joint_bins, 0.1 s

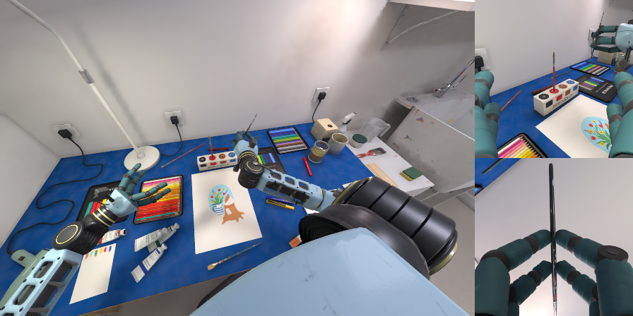R joints -6 41 -21 127 -38 -71 13, 510 -343 232, 84 -49 -20, 53 71 47, 1, tips 19 -9 131, 19 8 131, -19 9 131, -19 -9 131. L joints 25 40 -46 94 141 -31 -7, 521 25 225, 38 -93 0, -93 -38 0, 112, tips 19 66 131, 19 -66 131, -19 -66 131, -19 66 131. Torso joints 712. Base. Head -34 49. Camera 117 -44 670, 54 -37 -75, -56 -83 0

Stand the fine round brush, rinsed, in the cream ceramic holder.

133 124 120 125 121 127 122 0 128 128 128 128 128 128 128 128 128 128 128 128 128 128 128 128 128 128 128 255 128 128 128 128 128 128 128 128 128 128 128 128 128 128 128 128 128 128
